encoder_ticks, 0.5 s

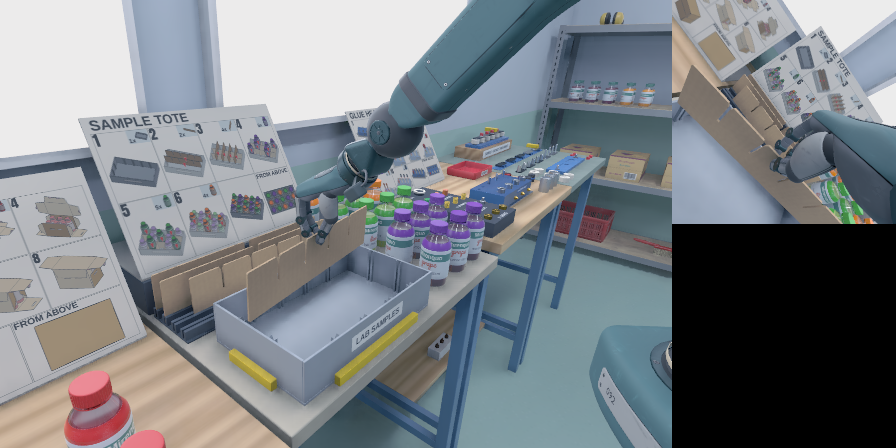R joints 40 16 120 0 -11, 478 -336 131, 2 -17 -99, 86 -50 10, 0, tips 17 40 124, 25 52 125, 3 52 125. Torso joints 610. Base. Camera 438 308 412, 1 -93 -37, -100 -2 3
2499,2232,3418,2046,1918,0,17,40,124,25,52,125,3,52,125,610,0,0,2048

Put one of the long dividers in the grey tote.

2502,2245,3398,2074,1937,0,16,68,110,20,35,116,4,41,119,610,0,0,2048
